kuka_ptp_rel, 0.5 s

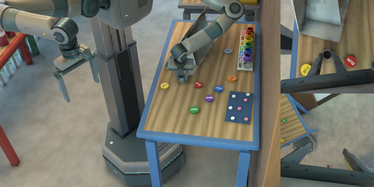R joints 6 110 0 116 111 -87 24, 410 -533 458, 0 0 -100, 0 -100 0, 128. L joints 62 21 -112 117 -112 88 55, 303 116 30, -23 27 -93, 76 65 0, 38. Torso joints 879. Base. Camera 1394 -998 1356, -59 44 -67, 67 73 -11

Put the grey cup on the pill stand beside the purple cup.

R: PTP_REL {A1 -0.08, A2 0.03, A3 0.06, A4 0.01, A5 0.02, A6 0.02, A7 0.02}
L: PTP_REL {A1 5.77, A2 4.29, A3 1.28, A4 0.35, A5 3.51, A6 0.65, A7 -10.55}
L: GRIP(28.7)
